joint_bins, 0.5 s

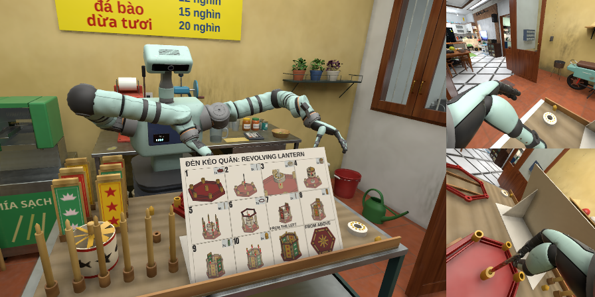R joints 114 42 -87 119 -137 78 -115, 427 47 143, 6 4 -100, 90 42 7, 0, tips 11 38 102, 15 44 104, 5 38 53. L joints 53 104 -40 108 80 -60 130, 548 460 226, 61 -35 -71, -49 -87 0, 81, tips 13 10 103, 18 -89 104, 3 -90 105. Torso joints 263. Base. Camera 1193 -221 510, -87 37 -33, 39 92 3

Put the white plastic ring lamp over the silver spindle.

128 128 128 128 128 127 128 52 127 113 130 126 142 130 128 127 134 129 127 128 128 128 127 128 255 128 128 128 128 128 128 128 128 128 128 128 128 128
